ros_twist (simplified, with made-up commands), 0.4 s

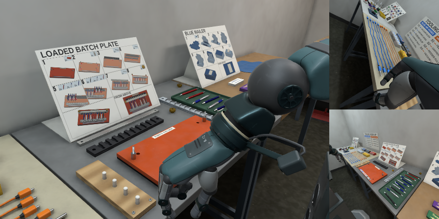R 314 -372 138, -1 -1 -100, 55 -84 0, 12, tips 15 27 125, 15 66 125, 6 44 74. Base. Camera 610 -267 460, -81 -40 -42, -46 89 5

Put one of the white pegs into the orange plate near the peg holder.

twist: {linear: {x: -0.002, y: -0.004, z: 0.000}, angular: {x: 0.00, y: 0.00, z: 0.00}}
gripper: {position: 0.013}
thumb: {thumb_x: 0.000, thumb_y: 0.000, thumb_z: 0.000}
index: {index_x: 0.000, index_y: 0.000, index_z: 0.000}
middle: {middle_x: 0.000, middle_y: 0.000, middle_z: 0.000}
cmd_vel: {linear: {x: 0.057, y: -0.002}, angular: {z: -0.171}}
